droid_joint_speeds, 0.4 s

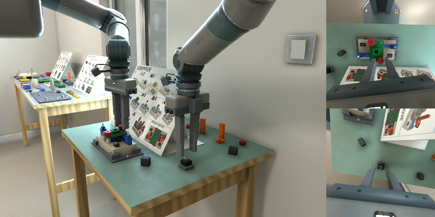R joints 75 50 -117 118 -119 62 -14, 446 -269 60, 0 0 -100, 100 4 0, 40. L joints 74 12 -116 120 -119 74 -54, 366 -2 81, 0 0 -100, -17 99 0, 33. Torso joints 917. Base. Camera -1 -801 367, 55 80 -25, 83 -56 0

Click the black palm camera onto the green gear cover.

[-0.09, -0.04, 0.00, -0.09, -0.07, -0.05, 0.08, 0.69, 0.03, 0.00, 0.03, 0.04, 0.03, 0.03, 0.03, 0.74, 0.000, 0.000, 0.000, 0.000]
